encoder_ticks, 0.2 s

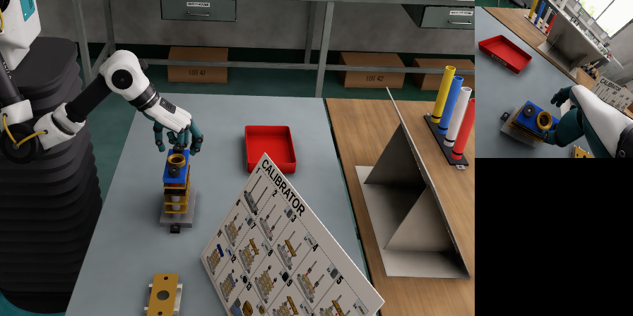R joints 16 21 119 18 -96 12, 476 -312 995, 0 0 -100, 100 -4 0, 57, tips 15 13 125, 23 85 126, 6 86 125, -10 40 66, -21 40 59. Torso joints 400. Base. Camera 593 -1308 1683, 2 81 -58, 100 -1 3
2227,2290,3401,2255,959,2180,57,15,13,125,23,85,126,6,86,125,-10,40,66,-21,40,59,400,0,0,2048

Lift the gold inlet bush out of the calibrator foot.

2207,2283,3387,2244,992,2173,65,15,7,125,24,86,125,6,86,125,-10,41,66,-21,39,60,400,0,0,2048
